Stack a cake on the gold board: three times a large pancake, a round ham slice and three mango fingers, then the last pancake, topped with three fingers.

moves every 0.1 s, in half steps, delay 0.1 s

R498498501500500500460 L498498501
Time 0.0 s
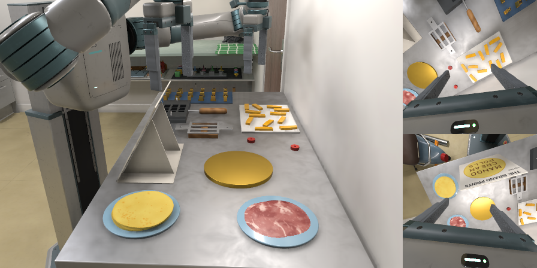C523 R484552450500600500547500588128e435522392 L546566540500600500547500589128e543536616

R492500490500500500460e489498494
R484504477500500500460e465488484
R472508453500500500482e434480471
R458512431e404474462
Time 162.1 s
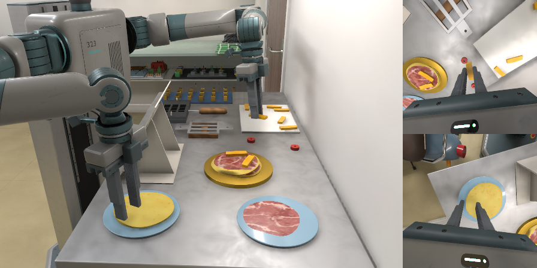C523 R460609403502600504547496588036e377540377 L542598504511599492560499580018e546531592

L436500379497528499500
L436500379497526499500e486496374
L436498379497526499500
L439496387499526498500
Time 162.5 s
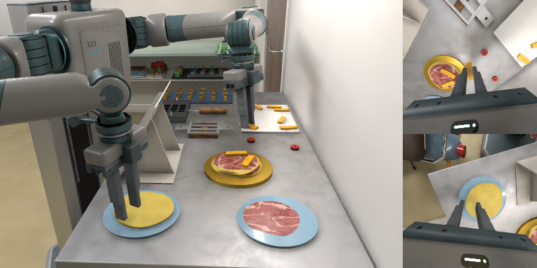C523 R460609403502600504547496588036e377540377 L533598487510599491570500571018e545531577

L441496395500526500500
L448498407498524501500
L453502418498522501500
L461510432497518499500
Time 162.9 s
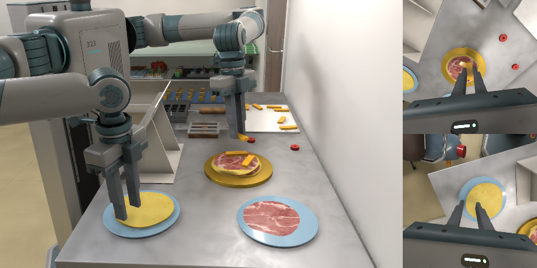C523 R460609403502600504547496588036e377540377 L524598470509599490579499561018e541531559

L466520445497514499500
L477532460
L484540472
L492542486
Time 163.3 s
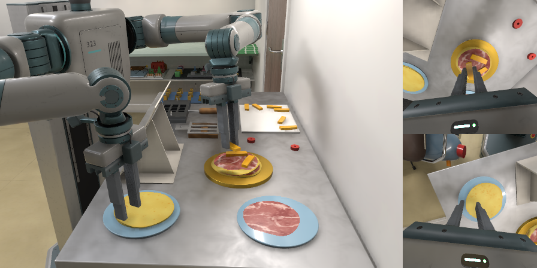C523 R460609403502600504546496588036e377540377 L518601460508599488584500554018e538533549

L493540494
L497534499500500500500
L499526503
L499520503
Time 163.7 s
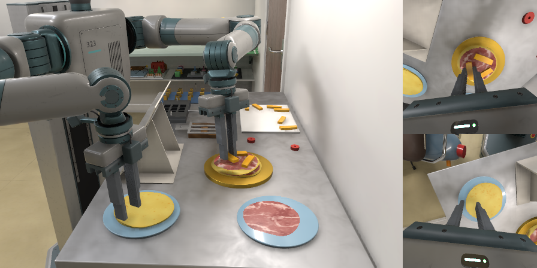C523 R460609403502600504546496588036e377540377 L518608457508599488584500554018e537537547

L499514503
hold
hold
hold
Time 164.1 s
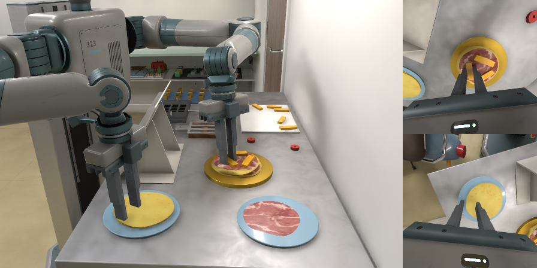C523 R460609403502600504547496588036e377540377 L517611457507599488584500554018e537538547

hold
L499498503500500500515
L499498503500500500513
hold
hold
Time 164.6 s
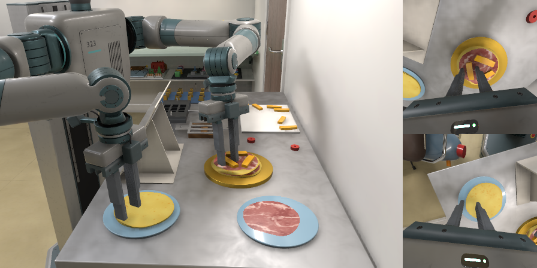C523 R460609403502600504547496588036e377540377 L518611457507599489584500554031e537539547

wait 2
L499492503
L500482504
L498466505
L495448509
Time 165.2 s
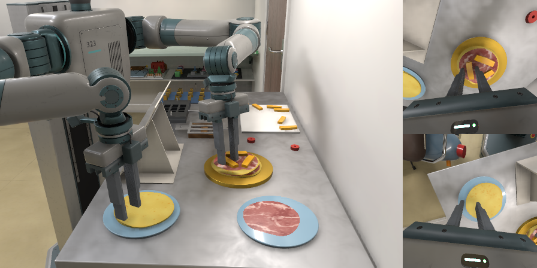C523 R460609403502600504547496588036e377540377 L518609458508599489584500554031e537537547

L497436519
L506430534500498500500
L519436555500490500500
L533448579501480502500
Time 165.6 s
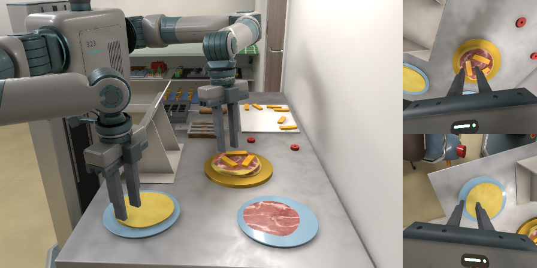C523 R460609403502600504546496588036e377540377 L518600460508599488584500554031e537533549

L546460598502472504500
L555470609502468504500
L558476617503466503500
L561478620503466503500
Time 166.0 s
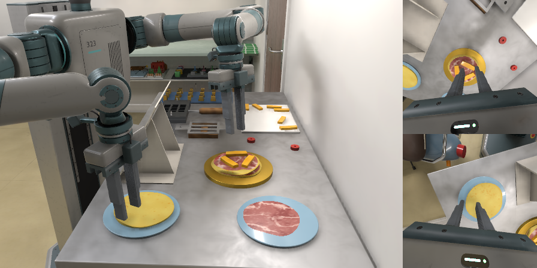C523 R460609403502600504546496588036e377540377 L525594475508599490575501566031e542529562

L559478620504468505500e516486610
L560476622504468505500
L560476622503468503500
L558478623503468503500
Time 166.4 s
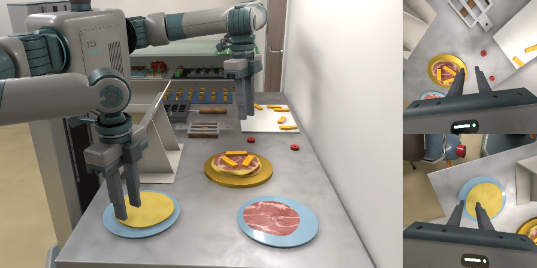C523 R460609403502600504547496588036e377540377 L536590496507599493561501579031e545527584

L560478622503468503500
L559478620503468503500
L559478620503468503500
L559478620503468503500e484494602
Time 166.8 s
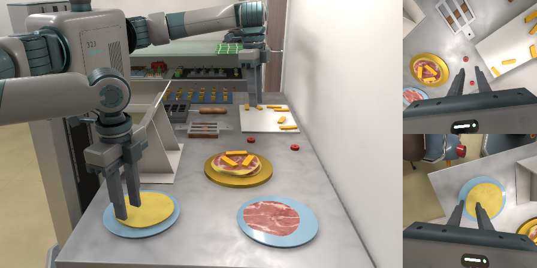C523 R460609403502600504547496588036e377540377 L544588512507600495548501588031e545526598

L557478615503468503500
L552480602503472503500
L541484582502478504500
L531490563501484502500
